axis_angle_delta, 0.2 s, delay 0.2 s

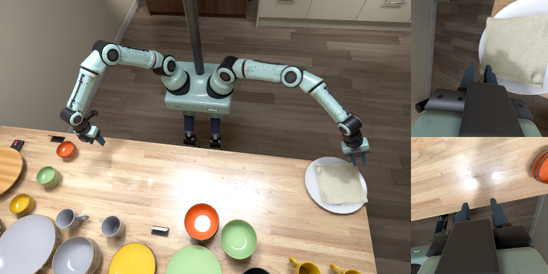R 403 -435 162, 0 0 -100, -5 -100 0, 50. L 340 797 137, 30 50 -81, 7 -86 -51, 26. Camera 842 243 1143, -47 -13 -87, -16 99 -6

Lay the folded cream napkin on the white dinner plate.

right position: 0.0 0.0 0.0
left position: -3.4 -4.1 4.4; rotation: -0.84 0.54 0.00 10.6
